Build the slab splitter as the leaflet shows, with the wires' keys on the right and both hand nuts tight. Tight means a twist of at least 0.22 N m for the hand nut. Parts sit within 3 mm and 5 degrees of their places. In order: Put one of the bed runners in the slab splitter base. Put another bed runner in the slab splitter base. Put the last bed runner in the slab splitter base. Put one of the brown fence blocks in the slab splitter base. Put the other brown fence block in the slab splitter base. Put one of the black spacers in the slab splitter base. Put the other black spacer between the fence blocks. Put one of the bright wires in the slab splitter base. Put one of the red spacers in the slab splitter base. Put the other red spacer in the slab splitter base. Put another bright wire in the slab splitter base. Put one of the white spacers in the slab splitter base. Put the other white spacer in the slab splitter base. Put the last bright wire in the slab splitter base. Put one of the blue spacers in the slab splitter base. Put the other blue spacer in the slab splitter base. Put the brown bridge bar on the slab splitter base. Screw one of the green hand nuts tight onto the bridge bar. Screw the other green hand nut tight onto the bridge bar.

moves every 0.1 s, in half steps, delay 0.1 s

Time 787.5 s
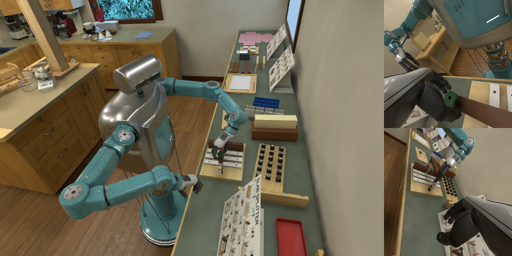C539 R480701394501600500587499550033t515523624i522570625m504571625e393649356 L519710458499600500579501561049t515485624i521422625m504421625e514659534

L502450501
L502460501
L500486500
hold
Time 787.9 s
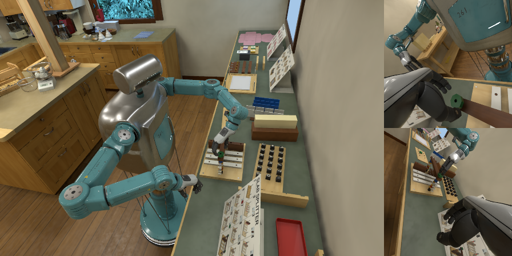C539 R480701394501600500587499550033t515523624i522570625m504571625e393649356 L519703458499600500579501561049t515485624i521422625m504421625e514656534

hold
L508486532500492500500e506486540
L515476564500482500500e509480578
L519476581500472500500
L516484582500468500500
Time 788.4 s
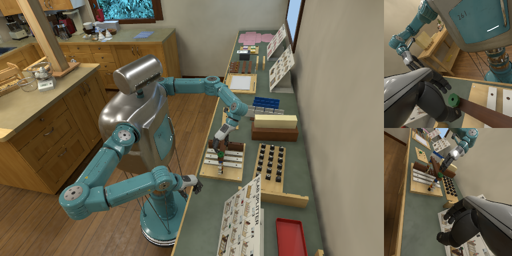C539 R480701394501600500587499550033t515523624i522570625m504571625e393650356 L521700464499600500575500566049t515485624i521422625m504421625e516654542

L514488581500466500500
L515490579500466500500e482490599
L518492582500466500500e475490594
L518494582501466503500e471492590
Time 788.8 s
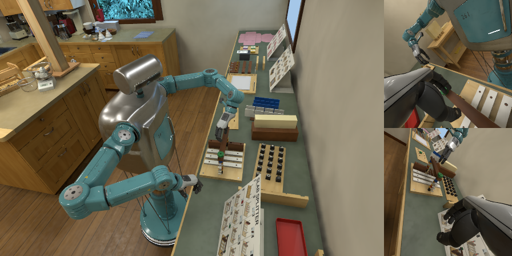C539 R480701394501600500587499550033t515523624i522570625m504571625e393650356 L524698481500600500557500582049t515485624i521422625m504421625e513652564

L517498584501466503500e465496587
L517502584500466500500e460498585
L518502582500466500500t500495500i500503500m500502500
L518502582500466500500t500498500i500501500
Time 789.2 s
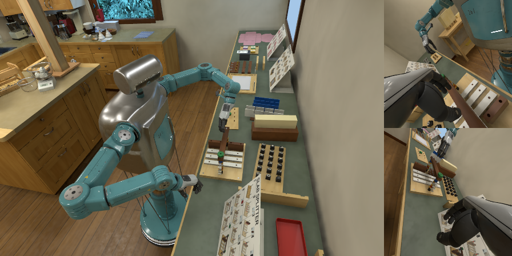C539 R480701394501600500587499550033t515523624i522570625m504571625e393650356 L528697499500600500534500594049t515485624i521422625m504421625e506651583

L519502581500466500500t500496500i500503500
L518504582502466501500t500501500i500499500
L518504582502466501500
L516504582500464500500i500499500
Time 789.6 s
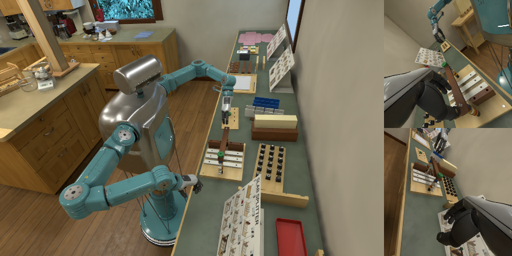C539 R480701394501600500587499550033t515523624i522570625m504571625e393650356 L532697517500600500509501600043t515482624i521424626m504423625e496652598

L516508582500464500500
L515510583502466501500
L518510582502466501500
L519510581501466498500
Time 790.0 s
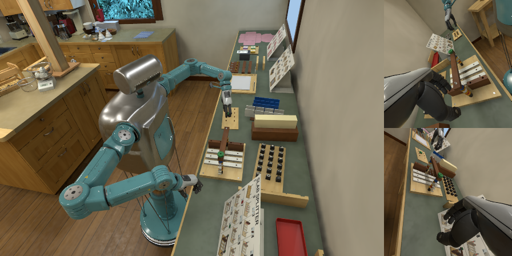C539 R480701394501600500587499550033t515523624i522570625m504571625e393650356 L535699535499600500483500599045t515484624i521423626m504423625e484653608

L519514581501466498500
L518518582500466500500
L518520582500466500500
L516522582500466500500
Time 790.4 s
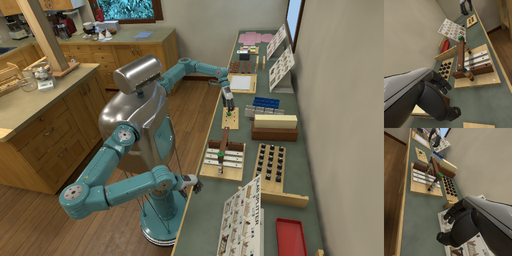C539 R480701394501600500587499550033t515523624i522570625m504571625e393650356 L539702552500600499459501591046t515484624i521423626m504423625e473653615

L515526579502466501500
L514528576502466501500
L517532575501464498500
L517536575501464498500
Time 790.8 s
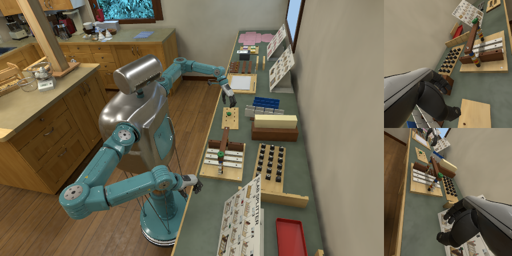C539 R480701394501600500587499550033t515523624i522570625m504571625e393650356 L542707569500600500437500578046t515484624i521423626m504423625e465653618

L517538575500466500500
L516542573500466500500
L513550565501466498500
L512560556503466499500
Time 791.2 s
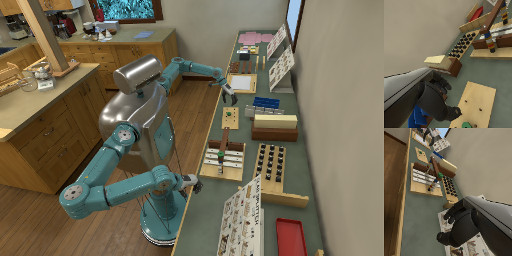C539 R480701394501600500587499550033t515523624i522570625m504571625e393650356 L546715585500600499419500559046t515484624i521423626m504423625e461653619

L510568546502472501500
L508576536500480500500
L507582523501488498500
L505580513
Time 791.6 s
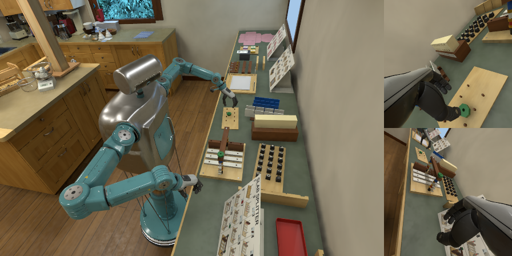C539 R480701394501600500587499550033t515523624i522570625m504571625e393650356 L548730595500600500409500542046t515484624i521423626m504423625e462655619

L504550506
L501518503
hold
hold
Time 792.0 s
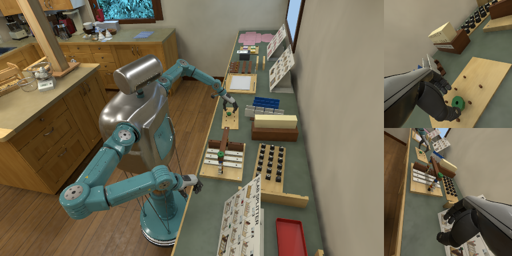C539 R480701394501600500587499550033t515523624i522570625m504571625e393650356 L549741597500600500408500540046t515484624i521423626m504423625e466657618

hold
hold
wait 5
L500510500
L498518499
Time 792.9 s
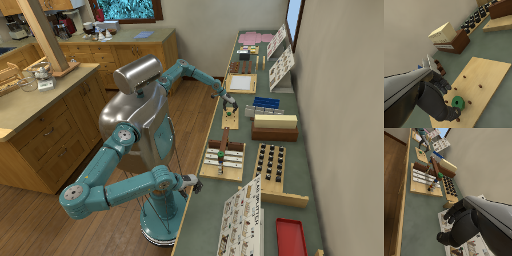C539 R480701394501600500587499550033t515523624i522570625m504571625e393650356 L549741597500600500408500540046t515484624i521423626m504423625e466657618

L497522501
L497522501499498502500
L497524501
L498522504
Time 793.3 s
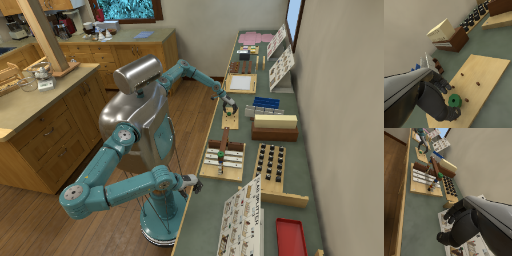C539 R480701394501600500587499550033t515523624i522570625m504571625e393650356 L548745597500600500408500539046t515484624i521423626m504423625e467658617

L498514504
L500506500
hold
Lt500497500i500503500m500503500
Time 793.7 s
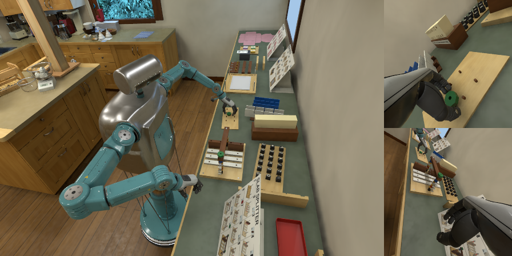C539 R480701394501600500587499550033t515523624i522570625m504571625e393650356 L548748597500600500408500539046t515484624i521423626m504423625e469659616

Lt500495500i500505500m500505500
Lt500495500i500505500m500505500
Lt500495500i500505500m500505500
Lt500496500i500505500m500505500
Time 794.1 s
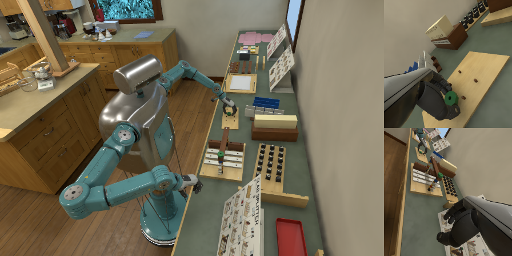C539 R480701394501600500587499550033t515523624i522570625m504571625e393650356 L548748597500600500408500539037t515480624i521427626m504427625e469659616

Lt500496500i500505500m500505500
Lt500496500i500506500m500505500
Lt500499500i500501500m500501500
Lt500492498i500505498m500502499
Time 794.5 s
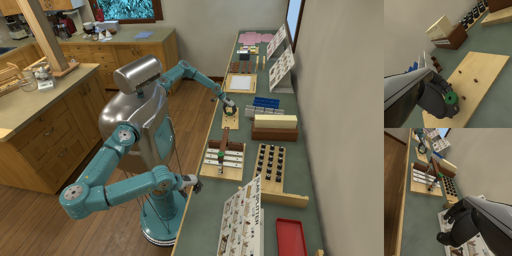C539 R480701394501600500587499550033t515523624i522570625m504571625e393650356 L548748597500600500408500539030t515477625i521432626m504432626e469659616

Lt501484496i499509497m500504498
Lt502479494i499512496m500506497
Lt502481495
Lt502481495i500513497m500507498
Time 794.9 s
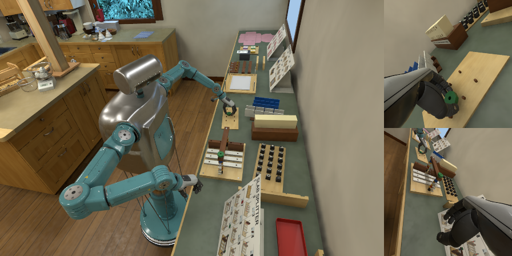C539 R480701394501600500587499550033t515523624i522570625m504571625e393650356 L548748597500600500408500539027t515475624i521432625m504433625e469659616

hold
hold
hold
hold
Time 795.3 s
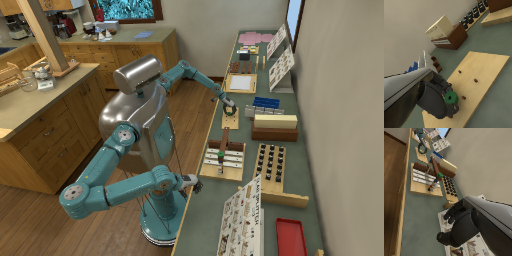C539 R480701394501600500587499550033t515523624i522570625m504571625e393650356 L548748597500600500408500539027t515475624i522433625m503434625e469659616

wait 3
L500486500
L500472500
L500464500
L499464502
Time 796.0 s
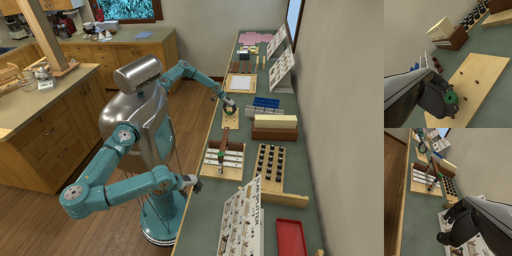C539 R480701394501600500587499550033t515523624i522570625m504571625e393650356 L548745597500600500408500539027t515475624i522433625m503434625e467658617

L498452499
L500438496500498500500
L497432492500492500500
L494430489500484500500
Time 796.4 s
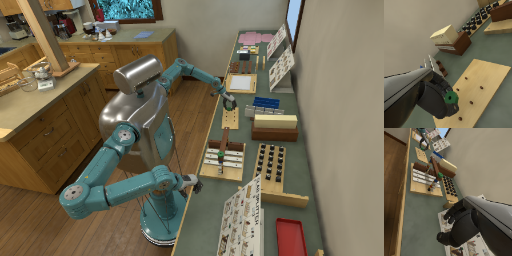C539 R480701394501600500587499550033t515523624i522570625m504571625e393650356 L548735597500600500408500538027t515475624i522433625m503434625e463655619

L495432482499476502500
L497434477499470502500
L496438470500464500500
L494440464498464499500
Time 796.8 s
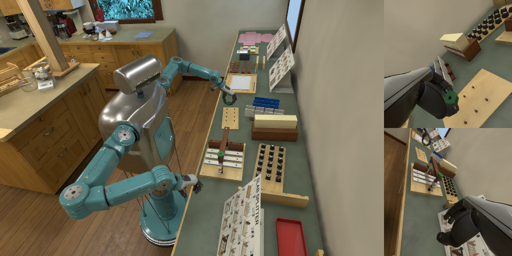C539 R480701394501600500587499550033t515523624i522570625m504571625e393650356 L547720594499600500403499523027t515475624i522433625m503434625e458652620

L493444457498464499500
L491450452499464502500
L490456445499464502500
L489460442500464500500
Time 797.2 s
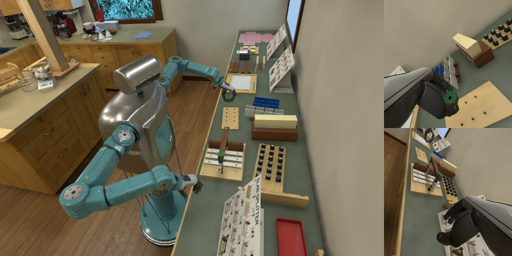C539 R480701394501600500587499550033t515523624i522570625m504571625e393650356 L545708585500600500400500497027t515475624i522433625m503434625e458652620

L488466440500464500500i498513496m501505499
L488470438500464500500
L488476433499464502500
L489480432499464502500
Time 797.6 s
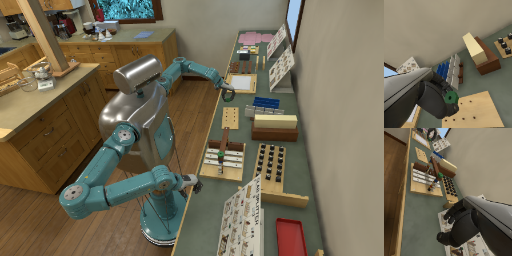C539 R480701394501600500587499550033t515523624i522570625m504571625e393650356 L543701572500600500405500470027t515475624i521433625m504434625e467653617

L489482432500464500500e577502460
L489486432500464500500
L489490432499464502500
L487496431499464502500
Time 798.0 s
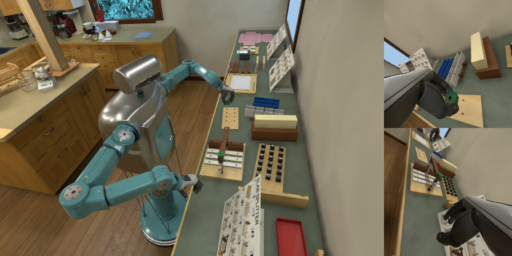C539 R480701394501600500587499550033t515523624i522570625m504571625e393649356 L541696558501600499416500446027t515475624i521433625m504434625e483654609

L488496429499464502500e576492429
L489498427499464502500e570464422
L491502428500464500500e562446420
L492506431500464500500e552446418
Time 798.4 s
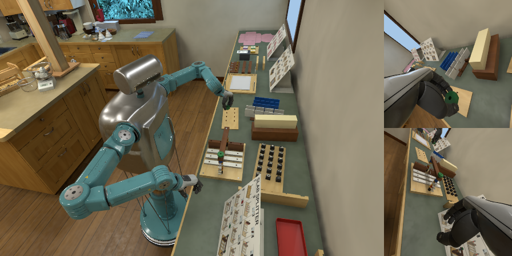C539 R480701394500600500586500550033t515523624i522570625m504571625e393650356 L538696542500600498433499426027t515475624i520433625m504434625e499652594

L490512434500464500500e545458415
L489512432500464500500e537464416
L489518432499468502500e532472414
L489518432497472501500e524472417
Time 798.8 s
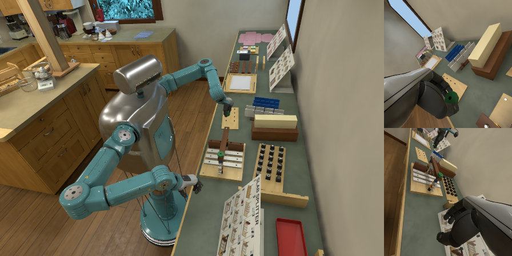C539 R480701394500600500587500550033t515523624i522570625m504571625e393650356 L536698528501600499455499411026t515475624i520433625m504434625e509643576

L490526434500482500500e517474422
Re499492502 L491526441500494500500e509474430
L492518464e504484456
L497506488
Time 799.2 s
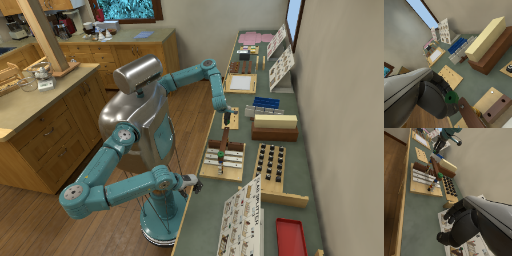C539 R480701394501600500587499550033t515523624i522570625m504571625e393649356 L534703514501600499467499405026t515475624i520433625m504434625e513637559

hold
hold
hold
hold
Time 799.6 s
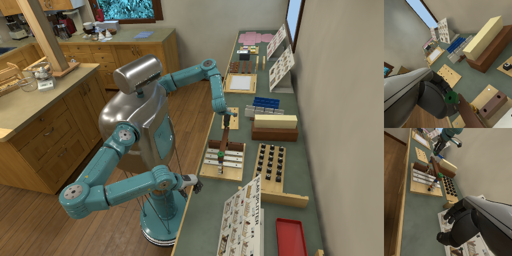C539 R480701394501600500587499550033t515523624i522570625m504571625e393649356 L533704513500600499467499406026t515475624i520433625m504434625e513636557

hold
hold
hold
L502506501
L504512502e499496497
